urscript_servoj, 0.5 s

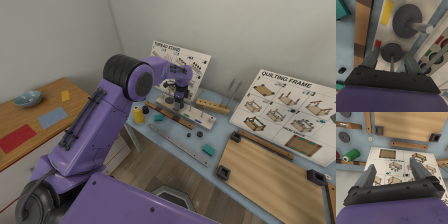R joints 150 60 45 78 65 132 141, 490 -462 1061, 0 0 -100, 0 100 0, 94. L joints 126 -12 8 66 20 -70 -62, 610 113 835, 0 0 -100, 100 -9 0, 69. Torso joints 629. Base. Camera 123 24 1341, 61 21 -76, 32 -95 0
servoj([2.6124, 1.0528, 0.7813, 1.3591, 1.1291, 2.3113, 2.4578]) # right
rq_move(0) # right
servoj([2.2039, -0.2036, 0.1349, 1.1493, 0.3447, -1.2228, -1.0818]) # left
rq_move(67) # left
set_torso([0.629])
set_base([0.000, 0.000, 0.0000])

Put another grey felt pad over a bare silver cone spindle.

servoj([2.6120, 1.0518, 0.7818, 1.3595, 1.1293, 2.3115, 2.4589]) # right
servoj([2.2577, -0.1163, 0.1204, 1.1261, 0.3485, -1.3293, -1.1084]) # left
set_base([0.000, 0.000, 0.0003])
